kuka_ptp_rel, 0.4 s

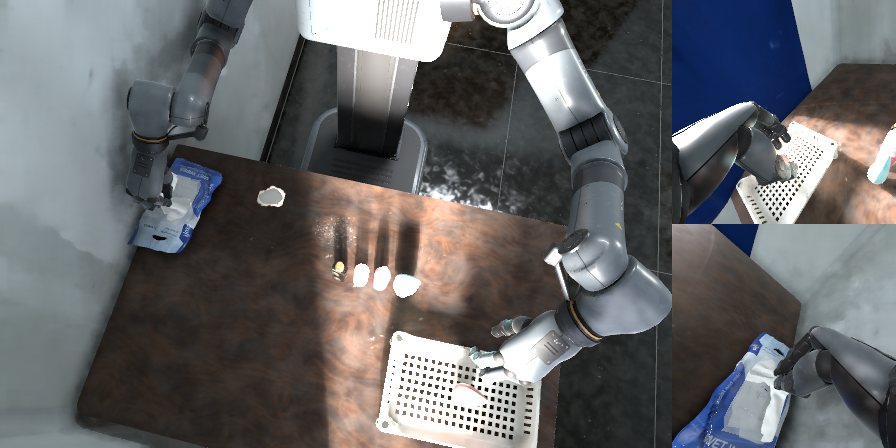R joints -11 25 2 132 14 -83 18, 462 -345 75, 0 -4 -100, 99 -11 1, 0, tips 16 37 124, 24 51 125, 6 50 126, -13 48 121. L joints 36 50 -3 94 75 -87 1, 629 301 239, -10 -25 -96, -89 46 -2, 31, tips 17 -22 124, 26 -70 125, 6 -70 125, -13 -40 67. Torso joints 615. Camera 762 92 1019, -33 -8 -94, -23 97 0

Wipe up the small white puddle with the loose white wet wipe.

R: PTP_REL {A1 -0.86, A2 -0.50, A3 -0.80, A4 -1.84, A5 -0.91, A6 2.68, A7 -0.29}
L: PTP_REL {A1 -0.21, A2 -5.58, A3 -4.96, A4 7.60, A5 -2.07, A6 3.21, A7 2.73}
L: GRIP(13.0)
L: SET_thumb({thumb_x 0.0, thumb_y -5.7, thumb_z 0.1})
L: SET_index({index_x -1.1, index_y 4.4, index_z 0.2})
L: SET_middle({middle_x 0.0, middle_y 4.9, middle_z 0.2})
